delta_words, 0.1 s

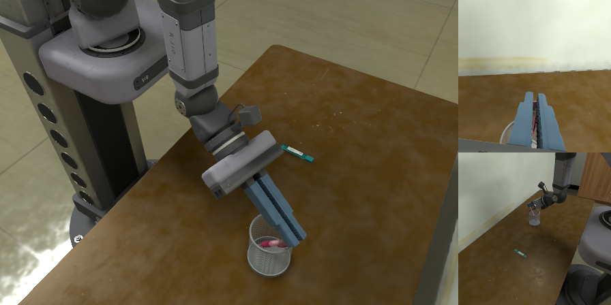R 106 551 314, 58 52 -63, -74 0 -67, 7. Camera 1145, 0 74 67, 100 0 0

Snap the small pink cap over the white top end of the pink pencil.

R right 0 tipaway 0 close 7
